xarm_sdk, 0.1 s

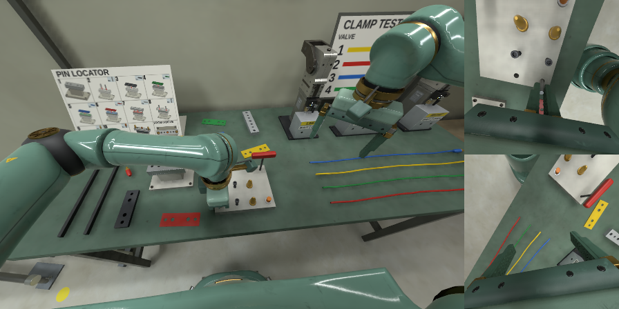R 400 -303 214, 0 0 -100, 63 78 0, 110. L 339 10 67, 0 0 -100, -100 0 0, 9. Base. Camera 150 -8 499, 63 -6 -77, -9 -100 0
right.set_servo_cartesian([399.9, -302.7, 214.1, 180.0, -0.2, 141.0])
right.set_gripper_position(850)
left.set_servo_cartesian([338.9, 9.8, 67.3, -180.0, 0.0, -89.8])
left.set_gripper_position(67)
base.move(0.0, 0.0, 0.0)

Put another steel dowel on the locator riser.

right.set_servo_cartesian([399.8, -302.7, 214.1, 180.0, -0.2, 141.0])
left.set_servo_cartesian([355.6, 32.1, 102.9, -180.0, 0.1, -89.7])
left.set_gripper_position(0)
base.move(0.0, -0.1, 0.0)
